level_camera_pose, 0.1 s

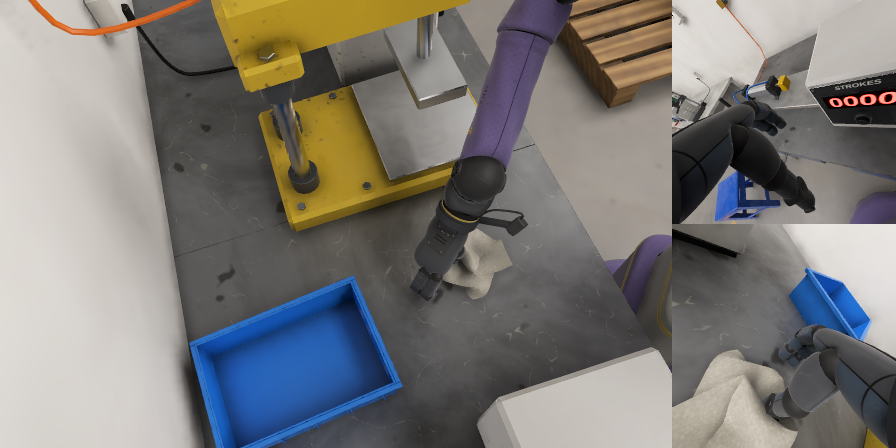R 81 852 335, 4 100 6, -68 7 -73, 53, tips 16 7 105, 26 76 106, 7 76 106. L 460 642 51, 3 100 7, 48 -8 88, 83, tips 17 11 104, 26 -92 107, 7 -92 107. Camera 868, -10 89 45, 99 11 0
R520713334504600506432507427053t500500500i500500500m500500500 L615661263503600507548492588083t500500500i500500500m500500500

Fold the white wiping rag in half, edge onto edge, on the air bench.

R521713335504600506432507427065t500495500i500513499m500501500
